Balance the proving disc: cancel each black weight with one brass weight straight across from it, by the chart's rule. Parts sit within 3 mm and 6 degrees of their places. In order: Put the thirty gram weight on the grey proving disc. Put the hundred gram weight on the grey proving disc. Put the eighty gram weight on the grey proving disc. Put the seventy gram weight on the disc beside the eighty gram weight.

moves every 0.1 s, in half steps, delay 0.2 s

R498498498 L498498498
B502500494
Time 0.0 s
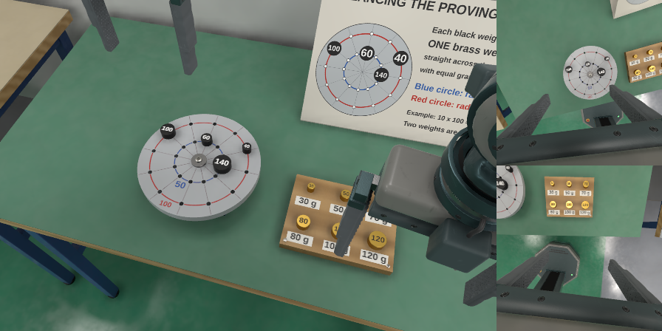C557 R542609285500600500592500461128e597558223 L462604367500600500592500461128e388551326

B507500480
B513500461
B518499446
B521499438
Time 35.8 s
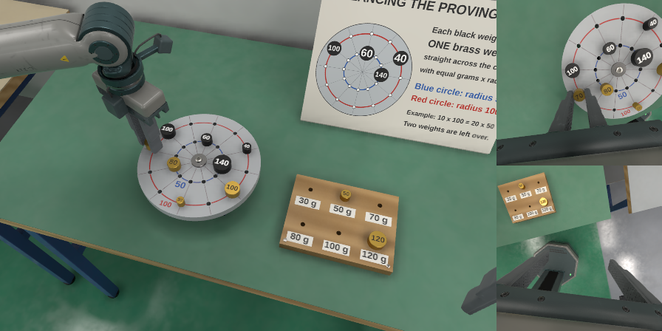C557 R571609265500600500579500438128e606560190 L449662367500600500579500439023e366603352

L500510498
L500510498
L500510498
L500508498
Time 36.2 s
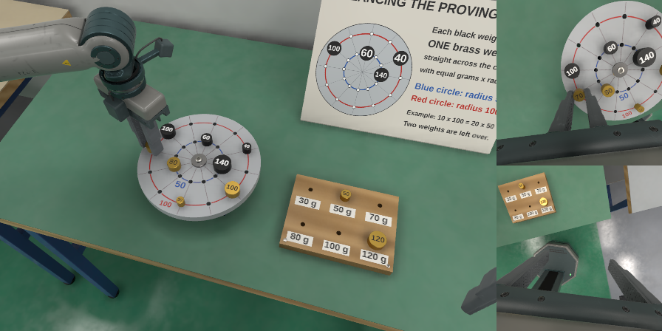C557 R571609265500600500579500438128e606560190 L449664367500600500579500439023e366604352

L500506498
hold
hold
hold
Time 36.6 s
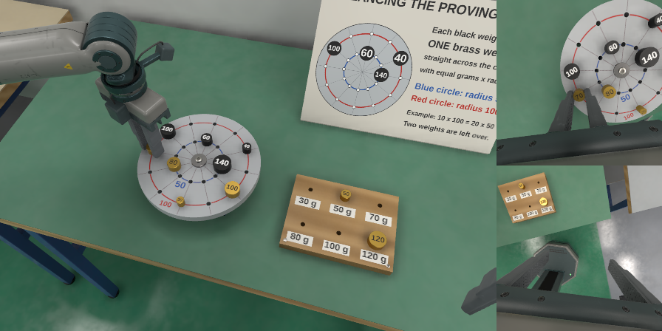C557 R571609265500600500579500438128e607560190 L449665367500600500579500439023e365605352

L500498498500500500514
hold
hold
hold
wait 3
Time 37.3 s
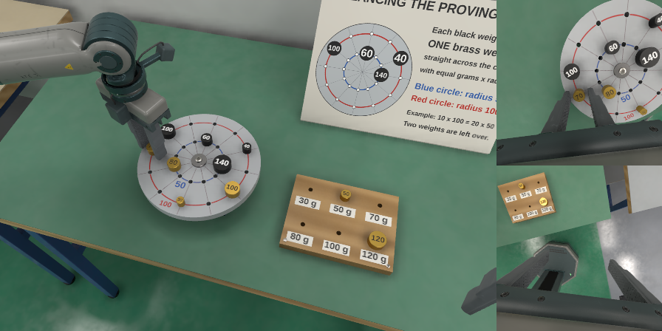C557 R571609265500600500579500438128e607560190 L449665367500600500579500439037e366605352

hold
L500494496
L500484498
L500466498
L498446496
L497426490500500500540
L493408481500500500540
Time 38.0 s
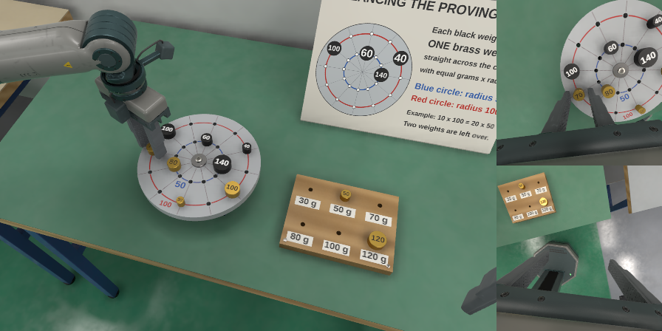C557 R571609265500600500579500438128e607560190 L449663367500600500579500439037e366604352

L488402471500500500535
L483406461
L481420456
L481436456
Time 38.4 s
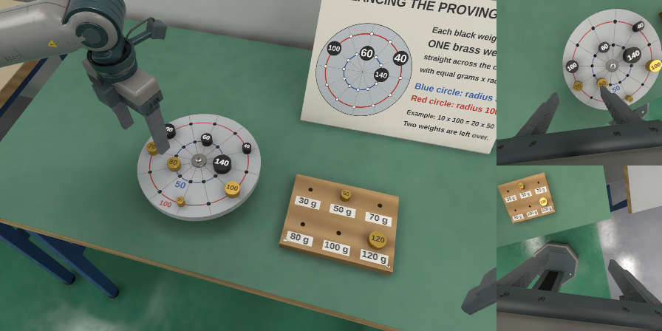C557 R571609265500600500579500438128e606560190 L448649364501600500579500439090e365599352

L485452465
L488466473
L493478481
hold
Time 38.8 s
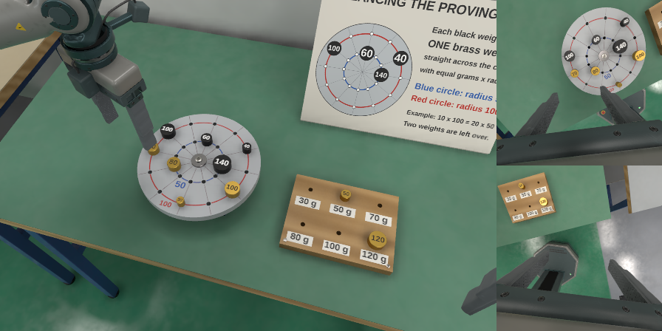C557 R571609265500600500579500438128e606560190 L445639358501600500579500439090e364597351

L498494494
hold
hold
hold
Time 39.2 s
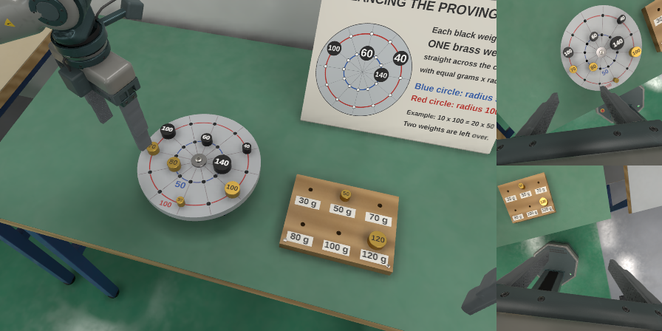C557 R571609265500600500579500438128e606560190 L445637356500600500579500439090e364596351

hold
hold
hold
hold
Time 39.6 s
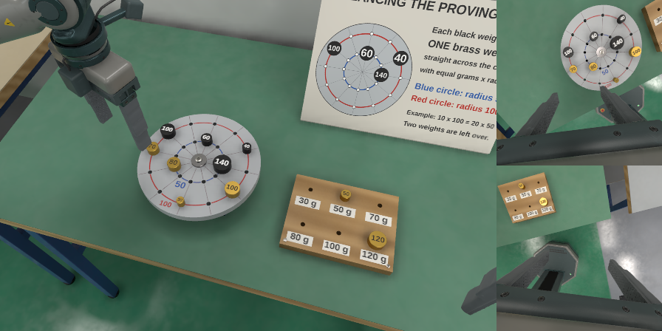C557 R571609265500600500579500438128e606560190 L445637356500600500579500439090e364596351

hold
hold
hold
hold
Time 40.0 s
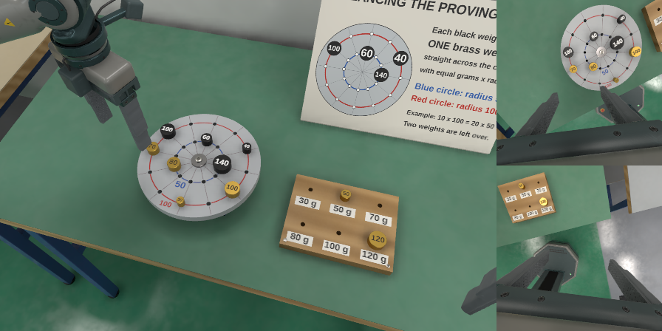C557 R571609265500600500579500438128e606560190 L445637356500600500579500439090e364596351

done
